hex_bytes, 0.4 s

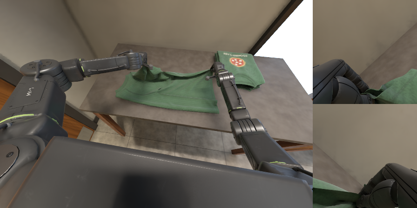R 387 512 577, 9 82 57, 13 -57 81, 0, tips 11 35 105, 15 44 106, 3 42 107, -11 38 102, -23 40 92. L -68 437 543, 6 94 34, -15 34 -93, 0, tips 12 -31 105, 15 -42 105, 2 -41 106, -10 -39 102, -24 -39 92. Base. Camera 585, 0 86 50, 100 0 0

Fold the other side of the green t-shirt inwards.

800800800800800800FFF8008008008008008008008008008008008008008008007905AB78293A7EF7FCFFF800800800800800800800800800800800800800800800800800800
